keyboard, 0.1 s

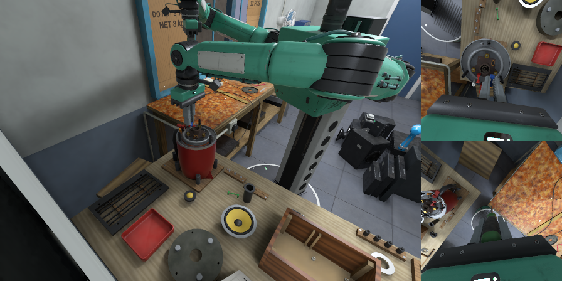R -78 201 877, 0 100 0, -22 0 97, 29. L -61 345 560, 0 100 0, -60 0 -80, 8. Base. Camera 602, 2 61 79, 100 -4 0

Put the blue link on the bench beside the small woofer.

R> x29 L> d12 s18 x8
